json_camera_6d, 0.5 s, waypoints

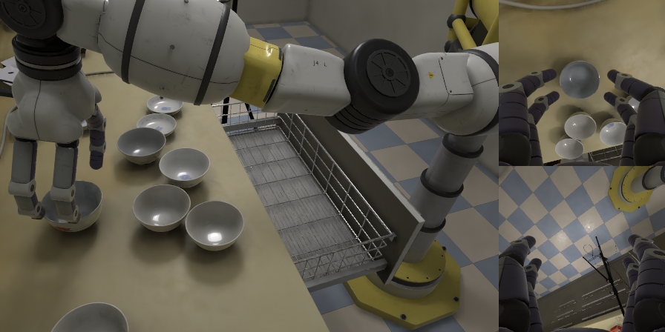R 595 -872 1542, -7 75 66, -24 63 -74, 202, tips 29 -117 235, 29 116 235, -29 116 235, -29 -116 235. L -334 30 696, -20 73 65, -2 -67 74, 113, tips 29 69 235, 29 -69 235, -29 -69 235, -29 69 235. Camera 1492, 7 -75 -66
{"right": {"position": [0.595, -0.872, 1.542], "rotation": [0.969, 0.206, -0.134, -0.236, 0.628, -0.741], "gripper": 0.202, "thumb": [0.029, -0.117, 0.235], "index": [0.029, 0.116, 0.235], "middle": [-0.029, 0.116, 0.235], "ring": [-0.029, -0.116, 0.235]}, "left": {"position": [-0.334, 0.030, 0.696], "rotation": [-0.979, -0.142, -0.147, -0.015, -0.667, 0.745], "gripper": 0.113, "thumb": [0.029, 0.069, 0.235], "index": [0.029, -0.069, 0.235], "middle": [-0.029, -0.069, 0.235], "ring": [-0.029, 0.069, 0.235]}}

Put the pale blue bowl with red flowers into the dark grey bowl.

{"right": {"position": [0.595, -0.872, 1.542], "rotation": [0.969, 0.207, -0.134, -0.236, 0.628, -0.742], "gripper": 0.202, "thumb": [0.029, -0.117, 0.235], "index": [0.029, 0.116, 0.235], "middle": [-0.029, 0.116, 0.235], "ring": [-0.029, -0.116, 0.235]}, "left": {"position": [-0.338, 0.048, 0.708], "rotation": [-0.976, -0.154, -0.156, -0.016, -0.660, 0.751], "gripper": 0.113, "thumb": [0.029, 0.069, 0.235], "index": [0.029, -0.069, 0.235], "middle": [-0.029, -0.069, 0.235], "ring": [-0.029, 0.069, 0.235]}}
